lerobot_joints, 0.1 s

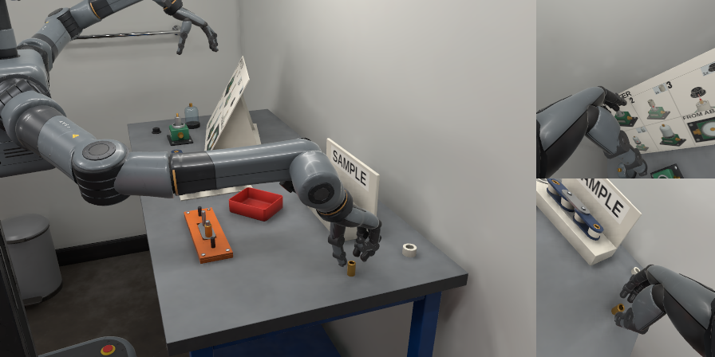R joints 31 73 -21 60 90 -57 -26, 607 -618 44, 0 0 -100, 99 14 0, 27, tips 17 26 123, 26 69 124, 6 70 124, -13 40 66. L joints 84 88 -57 91 -91 76 -155, 592 281 322, 1 0 -100, -100 0 -1, 96, tips 17 13 122, 29 -106 123, 6 -107 125, -18 -107 121. Torso joints 643. Base. Camera 140 -1280 560, 37 84 -40, 91 -41 -2
{"right_j1.pos": 31.2, "right_j2.pos": 72.9, "right_j3.pos": -21.0, "right_j4.pos": 60.4, "right_j5.pos": 89.7, "right_j6.pos": -57.5, "right_j7.pos": -25.7, "right_grip.pos": 29, "right_thumb_x.pos": 16.9, "right_thumb_y.pos": 25.5, "right_thumb_z.pos": 123.0, "right_index_x.pos": 25.5, "right_index_y.pos": 68.7, "right_index_z.pos": 124.4, "right_middle_x.pos": 5.6, "right_middle_y.pos": 70.2, "right_middle_z.pos": 123.7, "right_ring_x.pos": -13.1, "right_ring_y.pos": 40.1, "right_ring_z.pos": 66.2, "left_j1.pos": 83.7, "left_j2.pos": 88.0, "left_j3.pos": -56.9, "left_j4.pos": 91.3, "left_j5.pos": -90.5, "left_j6.pos": 76.3, "left_j7.pos": -154.5, "left_grip.pos": 100, "left_thumb_x.pos": 16.9, "left_thumb_y.pos": 12.6, "left_thumb_z.pos": 122.0, "left_index_x.pos": 29.1, "left_index_y.pos": -106.0, "left_index_z.pos": 123.5, "left_middle_x.pos": 5.6, "left_middle_y.pos": -106.9, "left_middle_z.pos": 124.6, "left_ring_x.pos": -18.0, "left_ring_y.pos": -107.0, "left_ring_z.pos": 121.0, "t1.pos": 642.9, "forward.pos": 0.0, "left.pos": 0.0, "turn_left.pos": 0.0}

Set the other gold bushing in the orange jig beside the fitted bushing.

{"right_j1.pos": 30.6, "right_j2.pos": 72.1, "right_j3.pos": -22.1, "right_j4.pos": 59.7, "right_j5.pos": 90.1, "right_j6.pos": -55.6, "right_j7.pos": -26.5, "right_grip.pos": 22, "right_thumb_x.pos": 17.9, "right_thumb_y.pos": 32.5, "right_thumb_z.pos": 122.0, "right_index_x.pos": 25.5, "right_index_y.pos": 65.7, "right_index_z.pos": 124.4, "right_middle_x.pos": 5.6, "right_middle_y.pos": 67.2, "right_middle_z.pos": 123.7, "right_ring_x.pos": -13.1, "right_ring_y.pos": 40.1, "right_ring_z.pos": 64.2, "left_j1.pos": 83.5, "left_j2.pos": 88.2, "left_j3.pos": -57.0, "left_j4.pos": 91.5, "left_j5.pos": -90.6, "left_j6.pos": 76.1, "left_j7.pos": -154.5, "left_grip.pos": 100, "left_thumb_x.pos": 16.8, "left_thumb_y.pos": 12.6, "left_thumb_z.pos": 122.0, "left_index_x.pos": 29.1, "left_index_y.pos": -106.0, "left_index_z.pos": 123.5, "left_middle_x.pos": 5.6, "left_middle_y.pos": -106.9, "left_middle_z.pos": 124.6, "left_ring_x.pos": -18.0, "left_ring_y.pos": -107.0, "left_ring_z.pos": 121.0, "t1.pos": 644.6, "forward.pos": 0.0, "left.pos": 0.0, "turn_left.pos": 0.0}
